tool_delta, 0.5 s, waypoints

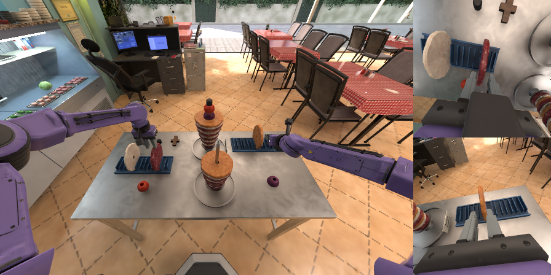R 334 511 522, -1 57 82, 100 0 1, 23. L -281 522 471, 0 100 8, 100 0 1, 29. Base. Head 0 45. Camera 717, 0 70 71, 100 0 0

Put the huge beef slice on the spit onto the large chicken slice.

R473501560500500500506 L500500500 B500500500
